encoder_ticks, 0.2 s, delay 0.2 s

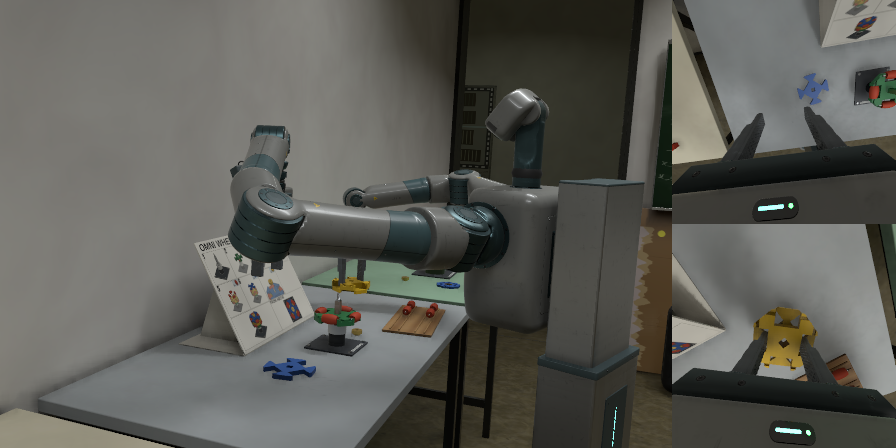R joints 99 28 -105 78 -81 80 -117, 714 -187 91, 1 -1 -100, -26 -97 0, 58. L joints 116 80 -87 125 -70 110 -112, 400 444 263, 0 0 -100, 34 -94 0, 75. Torso joints 655. Base. Camera -627 1360 540, 67 -73 -13, -73 -68 4
3171,2366,848,2932,1130,2962,715,58,3363,2960,1056,3466,1255,3298,778,75,655,0,0,2048

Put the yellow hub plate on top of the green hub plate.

3217,2324,867,3062,1154,2978,917,48,3363,2960,1056,3466,1255,3298,778,75,655,0,0,2048
